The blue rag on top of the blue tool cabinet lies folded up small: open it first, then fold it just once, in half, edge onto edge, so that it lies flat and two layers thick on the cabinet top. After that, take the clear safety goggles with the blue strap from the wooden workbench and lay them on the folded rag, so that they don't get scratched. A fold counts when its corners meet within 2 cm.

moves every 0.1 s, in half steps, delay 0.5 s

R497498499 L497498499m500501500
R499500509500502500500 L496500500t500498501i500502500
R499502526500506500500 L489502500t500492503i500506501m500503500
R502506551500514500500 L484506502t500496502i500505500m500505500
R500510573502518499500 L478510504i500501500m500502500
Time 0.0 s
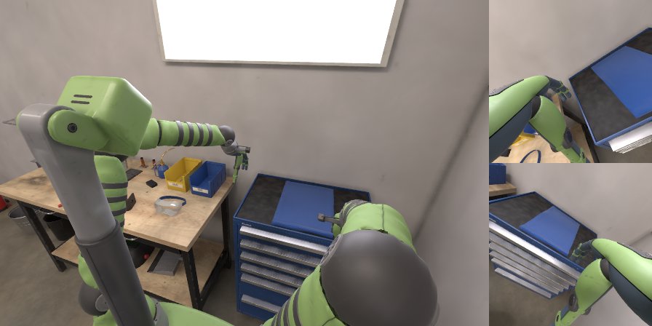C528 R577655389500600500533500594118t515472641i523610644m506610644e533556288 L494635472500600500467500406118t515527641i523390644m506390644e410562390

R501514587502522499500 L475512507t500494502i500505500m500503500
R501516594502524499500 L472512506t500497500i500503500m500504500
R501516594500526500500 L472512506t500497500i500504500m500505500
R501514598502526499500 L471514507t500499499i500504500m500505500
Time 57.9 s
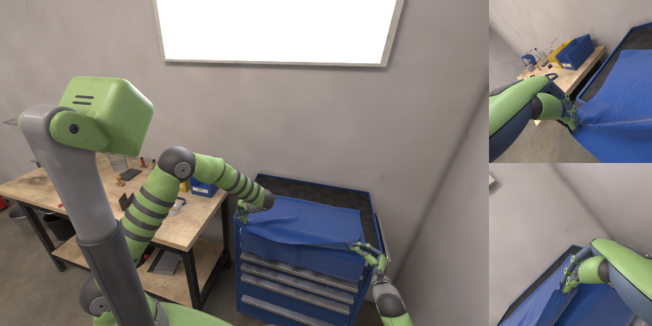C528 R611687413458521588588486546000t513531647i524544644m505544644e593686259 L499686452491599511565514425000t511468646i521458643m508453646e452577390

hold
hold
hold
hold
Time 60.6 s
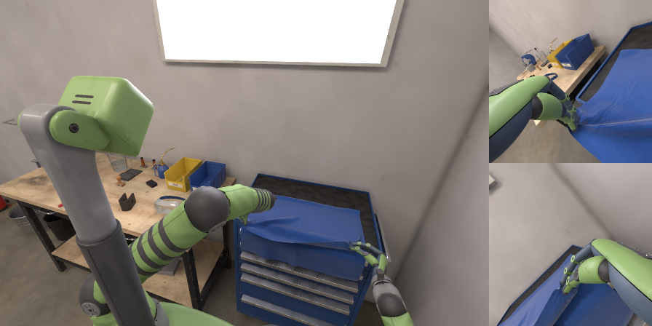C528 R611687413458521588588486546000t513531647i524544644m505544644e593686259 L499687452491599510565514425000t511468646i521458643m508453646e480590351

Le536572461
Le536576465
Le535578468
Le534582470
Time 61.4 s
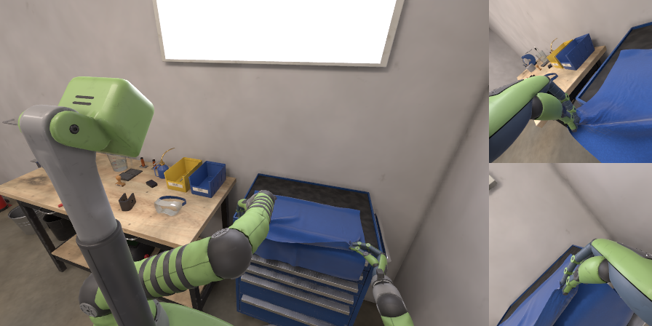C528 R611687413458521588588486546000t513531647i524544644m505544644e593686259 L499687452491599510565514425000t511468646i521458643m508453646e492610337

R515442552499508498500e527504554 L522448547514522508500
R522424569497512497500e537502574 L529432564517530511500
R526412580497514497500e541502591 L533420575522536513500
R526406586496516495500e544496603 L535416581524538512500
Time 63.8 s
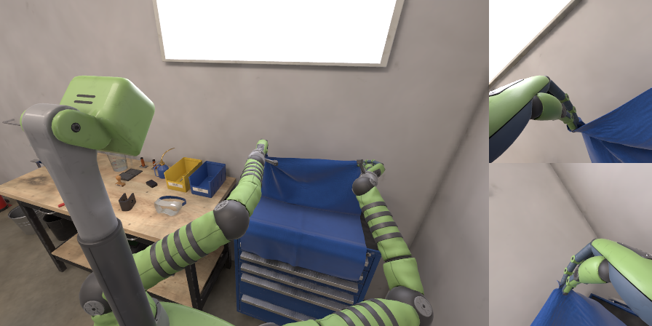C528 R636624483502530595598478504000t513531647i523544644m505543644e606655345 L526627521519561577487579440000t510468646i521460642m508453646e486605374

R509376524507504497500 L504388528525518488500
R507380512507502497500 L500390517523512487500
R503386507508502499500 L499396509521510488500
R499396503508502499500 L497402503517506489500
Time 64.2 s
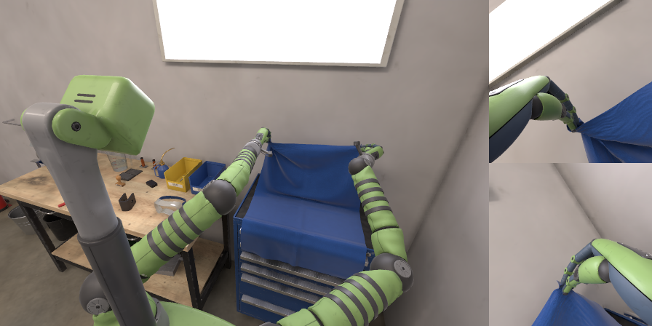C528 R640611498509528596597476497000t513531647i523544644m505543644e598637358 L531613536537546581482589458000t510468646i521460642m508453646e477602391

R496404500508502499500 L494408500514504492500
R496412495508502499500 L494414496512502493500
R495420493508500499500 L493420494511502494500e486502518
R495426491508500499500 L495424493509502495500e487504518
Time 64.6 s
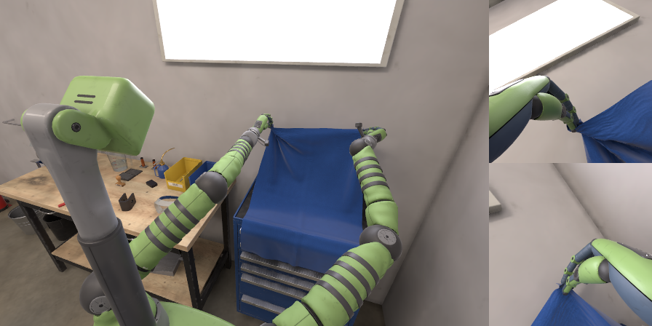C528 R643592503511524596597475495000t513531647i523544644m505543643e590622365 L533595541547532582484595472000t510468646i521460642m508453646e471602399

R495426491508500499500 L495426491507500495500
R495430491508502499500 L493430492507500495500
R493438492 L493438492507500495500
R493452492506502498500 L492452495
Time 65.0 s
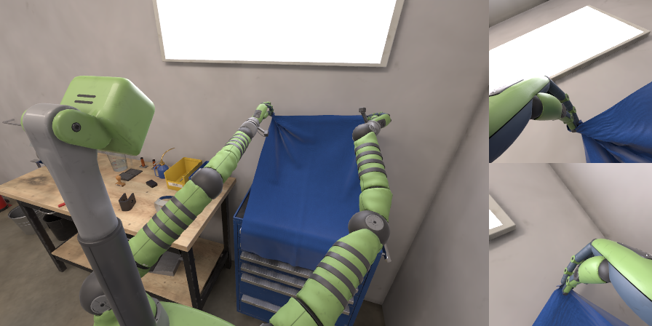C528 R643577503512520597597475493000t513531647i523544644m505543643e583615369 L533580541550524583488597480000t510468646i521460642m508453646e468601402

R495470493504500499500
hold
hold
hold
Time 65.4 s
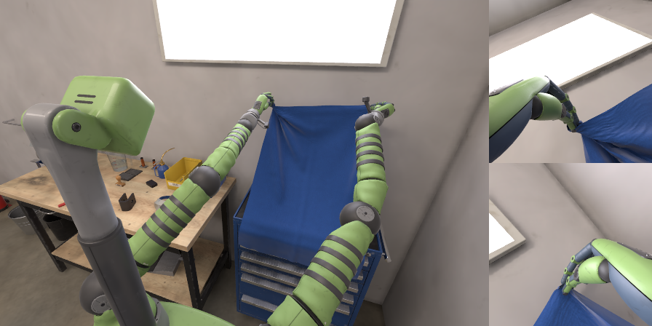C528 R643565503512516598596475492000t513531647i523544644m505543643e577610373 L533569540551519584490598483000t510468646i521460642m508453646e466600404

hold
hold
hold
R493498494 L494498496
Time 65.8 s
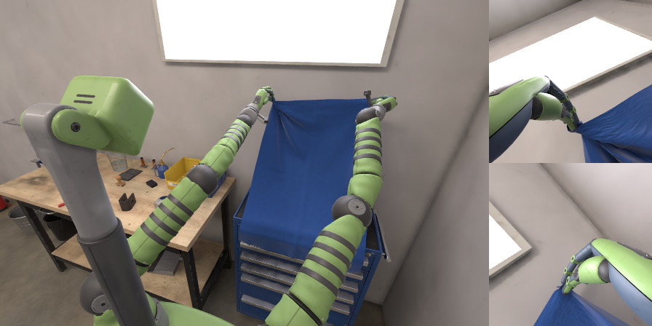C528 R643560502512514598596475491000t513531647i523544644m505543643e574608374 L533564540551518584491598485000t510468646i521460642m508453646e465599405

hold
L494496496
hold
hold
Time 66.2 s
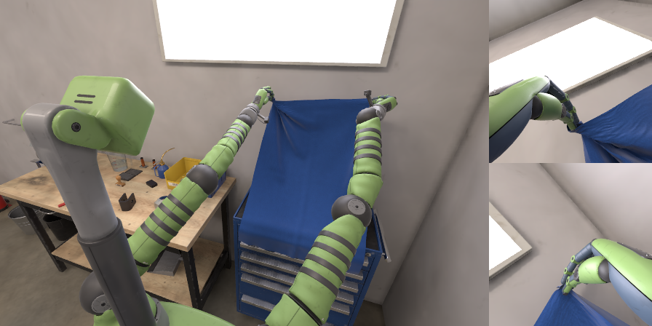C528 R643560502512514598596475491000t513531647i523544644m505543643e574608374 L533564540551518584491598485000t510468646i521460642m508453646e465599405

hold
hold
hold
hold
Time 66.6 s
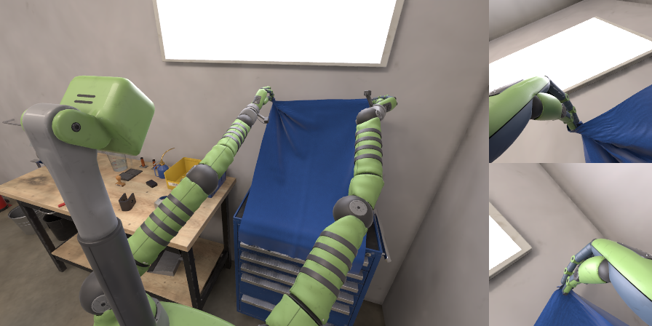C528 R642561502512514598596475491000t513531647i523544644m505543643e575608374 L533564540551517584491598485000t510468646i521460642m508453646e465599404

R495514498498500501500 L495516498498500501500
R495536498496500500500 L496536500496500501500
R497568499494500500500e551542476 L498568501495500504500
R498592501492500501500e560554471 L499592503491500505500
R497608499490500502500 L498608501488500507500
R494614496490500502500 L494614496484498508500
R491614486487500501500 L492612486481494512500e528502468
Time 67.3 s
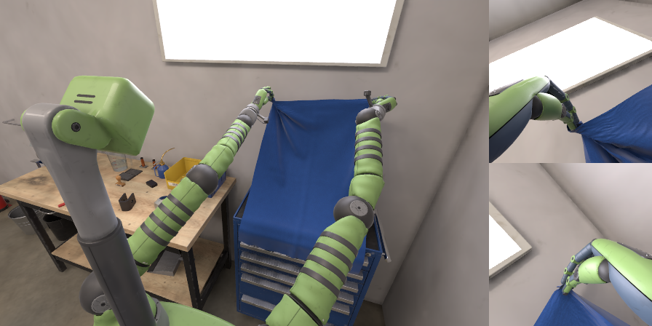C528 R642562502512515598596475492000t513531647i523544644m505543643e577609373 L533566540551518584491598484000t510468646i521460642m508453646e465599404

R488614475485498501500 L490610474475490514500e528494455
R482604451486496503500 L486600452472486515500e531480430
R474592426489494504500 L475586428467480515500e533466406
R466574399491494504500 L467568401467474515500
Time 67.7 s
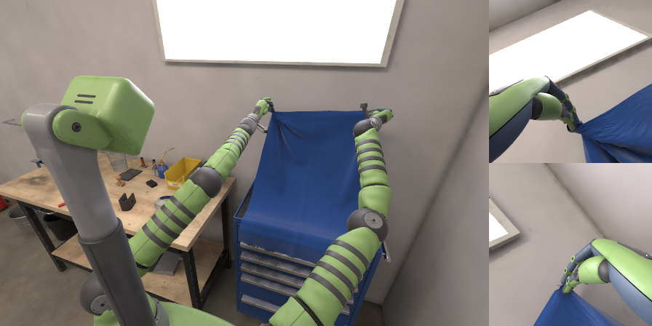C528 R642579502513519597597475493000t513531647i523544644m505543643e587617367 L533582540550525583488597479000t510468646i521460642m508453646e469600400

R460560383493492505500e565524366 L460552385467468515500m497516491
R458552373493488505500e557522363 L458544377466466513500
R457550371496486506500e548524362 L455540376468464510500
R458552373498484505500 L456542378467462508500
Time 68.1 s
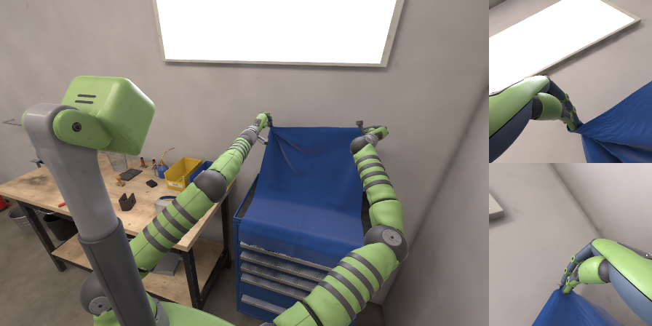C528 R640597496511526596597476495000t513531647i523544644m505543643e597624355 L531601535542540581482592464000t510468646i521460642m508453646e474597390

R459552376500484504500 L459544381466462506500
R460556378500484504500 L460546385468462506500
R462558382501482504500 L459550387467462504500
R462562384501480504500 L460556389467460504500
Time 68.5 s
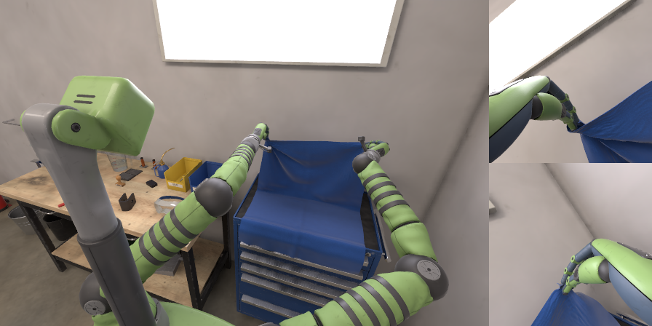C528 R634607477506530595598478501000t513531647i523544644m505543644e607628333 L524610516525557578484582445000t510468646i521460642m508453646e479592367

R466568387501480504500 L461562393467460502500
R466578389503480503500 L463572396468460499500
R467584395503480503500e488574374 L462578401469462497500
R469590401503480503500e481574377 L464582407471462496500
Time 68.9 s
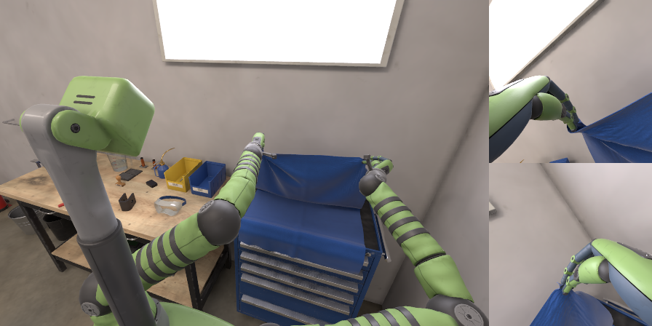C528 R627617458497530595598481509000t513531647i523544644m505543644e611633311 L517619497508571570495570429000t510467646i521460642m508453646e485596347

R472586408503480503500 L465580415471464496500
R476572426503482503500 L472568432475470497500
R481554445503486501500 L478550448481478496500
R486530469 L487530471
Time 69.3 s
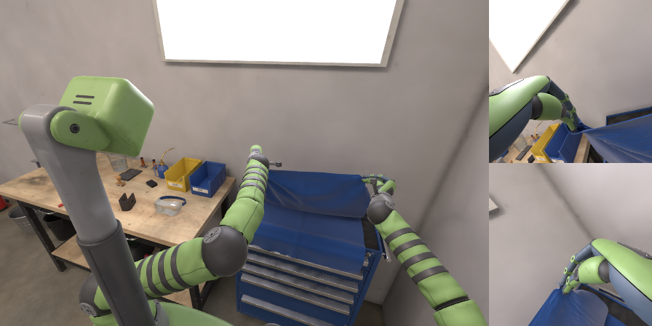C528 R622629440487528595597482519000t513531647i524544644m505543644e611644290 L510630479494582556511557418000t510467646i521460642m508453646e488603335

R492514484
hold
L497498497498500501500
hold
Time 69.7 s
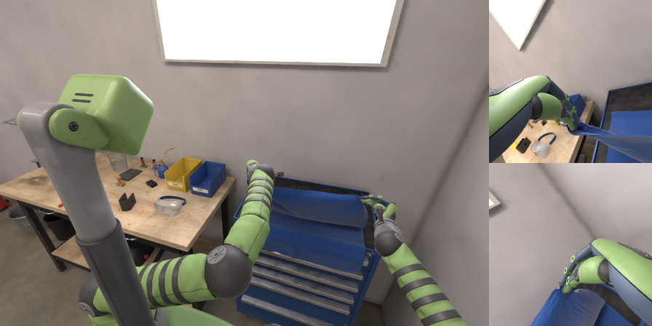C528 R617641427477526594595483528000t513531647i524544644m505544644e607654275 L506643466487590543527544415000t510467646i521460642m508453647e490608329

hold
hold
hold
R498496501 L498498501
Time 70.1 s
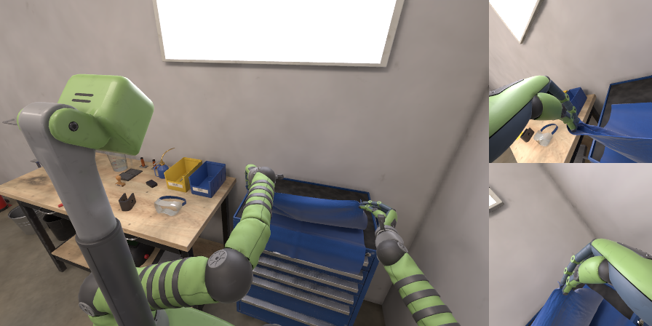C528 R617644425475526593594483529000t513531647i524544644m505544644e606656273 L505645465487591540529543414000t510467646i521460642m508453647e490609328

hold
hold
hold
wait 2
R495512491501498502500 L494512489497496499500
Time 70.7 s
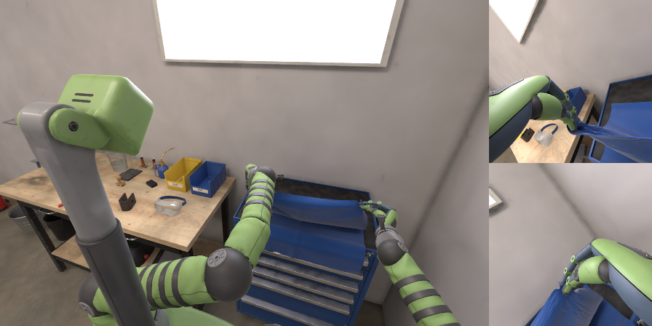C528 R617644426475526593594483529000t513531647i524544644m505544644e606656273 L505644465487591540529542414000t510467646i521460642m508453647e490608328

R492530479501496502500 L488530481495492498500
R488558462501492502500 L485556465490484495500
R485578448501490502500e469574446 L480576452485478493500
R481594439503488503500 L477592445482474492500
R480602435503488503500e449596434 L474598442481474490500
R480604435503486503500e445582433 L472600442481474490500
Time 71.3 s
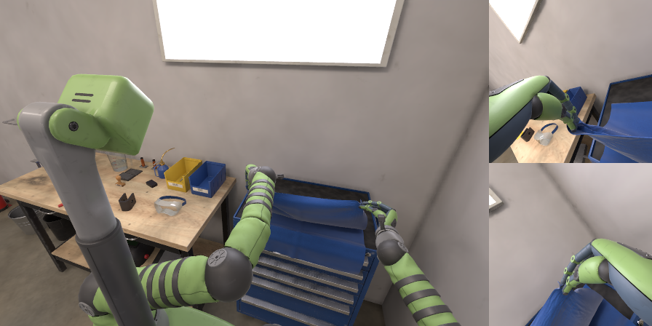C528 R616645425475526593594484530000t513531647i524544644m505544644e606657272 L505646464486591539531541414000t510467646i521460642m508453647e490609328

R478604438503486501500e444570436 L474600443483474489500
R480602441503488501500e446550437 L476598447484476491500
R481600445503488501500e452534446 L477596451484476491500
R484596453501490504500e461516455 L478594459486478490500
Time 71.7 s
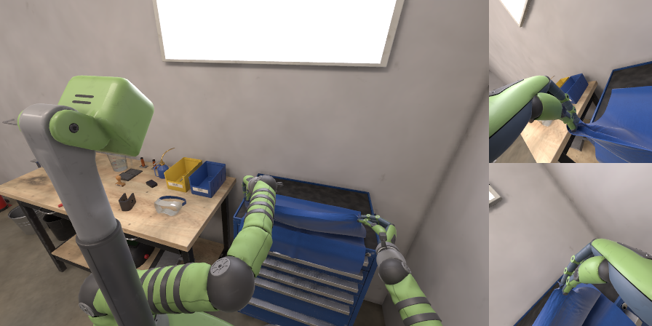C528 R614659416469524592592485535000t513531647i524544644m505544644e600670263 L502660455486595529543532416000t510467646i521460642m508453647e491614325

R488592462501490504500 L481590467488482492500
R490580474501492504500 L486578475491486493500
R493562481 L489560483493490494500
R494538489 L494536489
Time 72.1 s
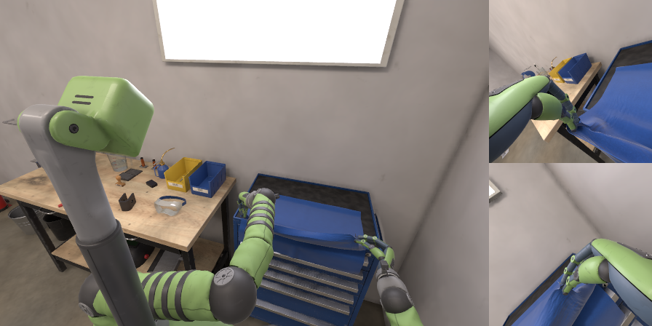C528 R611676406463523590590485541000t513531647i524544644m505544644e591681253 L498676446488598518555522420000t510467646i521460642m508453647e492618322

L493518494497496499500
R497504497 L497504497
hold
hold
